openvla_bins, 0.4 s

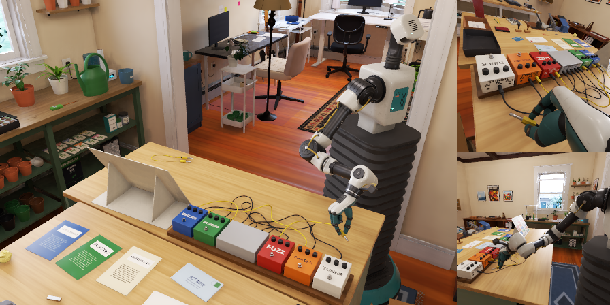R 428 297 1477, 10 98 15, -98 13 -17, 3, tips 16 33 124, 16 57 126, 7 45 65, -10 43 57, -22 41 52. Base. Camera 1051, 0 -88 -48

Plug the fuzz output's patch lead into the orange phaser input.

123 126 131 127 129 127 0 128 128 128 128 128 128 128 128 128 128 128 128 128 128 128 130 129 128
